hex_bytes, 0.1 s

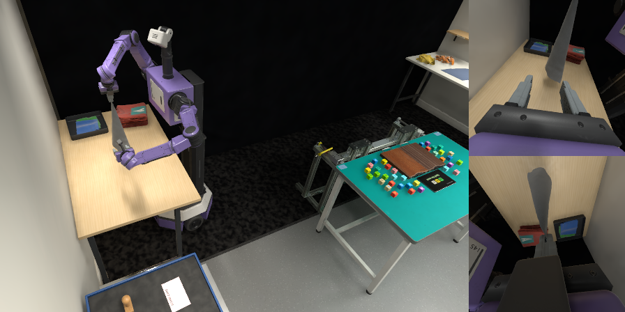R -638 988 1585, -14 95 28, -89 0 -45, 2. L -537 1152 1333, -50 34 80, 85 0 53, 56. Base. Camera 2219, 5 65 76, 100 -8 0

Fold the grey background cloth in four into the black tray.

800800800800800800FFF80080080080080080067A800800800
